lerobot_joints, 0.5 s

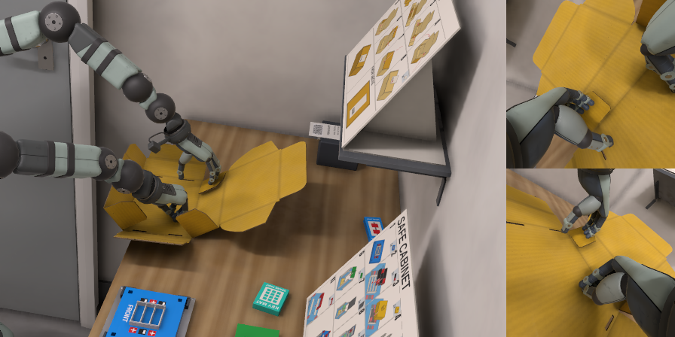R joints 99 -7 50 53 17 -7 -38, 644 120 795, 2 25 -97, 85 50 15, 0, tips 11 38 102, 19 40 105, 3 40 103, -10 39 100. L joints 119 12 18 71 20 -10 -17, 677 237 823, 0 4 -100, -100 -6 0, 60, tips 12 -2 104, 19 -74 105, 3 -76 105, -11 -77 102. Torso joints 614. Base. Camera 898 -1205 1812, -5 84 -54, 99 13 10
{"right_j1.pos": 98.9, "right_j2.pos": -6.8, "right_j3.pos": 50.3, "right_j4.pos": 52.5, "right_j5.pos": 17.5, "right_j6.pos": -7.2, "right_j7.pos": -37.8, "right_grip.pos": 0, "right_thumb_x.pos": 11.0, "right_thumb_y.pos": 37.9, "right_thumb_z.pos": 101.5, "right_index_x.pos": 19.2, "right_index_y.pos": 39.7, "right_index_z.pos": 104.7, "right_middle_x.pos": 2.8, "right_middle_y.pos": 39.8, "right_middle_z.pos": 102.7, "right_ring_x.pos": -9.9, "right_ring_y.pos": 38.9, "right_ring_z.pos": 100.0, "left_j1.pos": 119.1, "left_j2.pos": 11.9, "left_j3.pos": 17.5, "left_j4.pos": 70.8, "left_j5.pos": 19.8, "left_j6.pos": -9.7, "left_j7.pos": -16.9, "left_grip.pos": 75, "left_thumb_x.pos": 12.4, "left_thumb_y.pos": -2.2, "left_thumb_z.pos": 104.3, "left_index_x.pos": 18.6, "left_index_y.pos": -74.0, "left_index_z.pos": 105.4, "left_middle_x.pos": 3.4, "left_middle_y.pos": -76.5, "left_middle_z.pos": 105.3, "left_ring_x.pos": -10.6, "left_ring_y.pos": -76.9, "left_ring_z.pos": 102.4, "t1.pos": 613.7, "forward.pos": 0.0, "left.pos": 0.0, "turn_left.pos": 0.0}

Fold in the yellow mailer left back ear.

{"right_j1.pos": 97.7, "right_j2.pos": -7.0, "right_j3.pos": 50.1, "right_j4.pos": 51.9, "right_j5.pos": 17.2, "right_j6.pos": -7.6, "right_j7.pos": -38.0, "right_grip.pos": 0, "right_thumb_x.pos": 10.4, "right_thumb_y.pos": 37.7, "right_thumb_z.pos": 101.4, "right_index_x.pos": 19.8, "right_index_y.pos": 42.0, "right_index_z.pos": 105.2, "right_middle_x.pos": 0.7, "right_middle_y.pos": 44.8, "right_middle_z.pos": 105.8, "right_ring_x.pos": -10.4, "right_ring_y.pos": 42.2, "right_ring_z.pos": 101.7, "left_j1.pos": 125.4, "left_j2.pos": 16.6, "left_j3.pos": 16.9, "left_j4.pos": 78.1, "left_j5.pos": 21.4, "left_j6.pos": -8.6, "left_j7.pos": -20.4, "left_grip.pos": 77, "left_thumb_x.pos": 12.4, "left_thumb_y.pos": -2.4, "left_thumb_z.pos": 104.3, "left_index_x.pos": 18.7, "left_index_y.pos": -77.8, "left_index_z.pos": 105.1, "left_middle_x.pos": 3.5, "left_middle_y.pos": -76.0, "left_middle_z.pos": 105.3, "left_ring_x.pos": -10.5, "left_ring_y.pos": -76.4, "left_ring_z.pos": 102.3, "t1.pos": 614.3, "forward.pos": 0.0, "left.pos": -0.1, "turn_left.pos": 0.0}
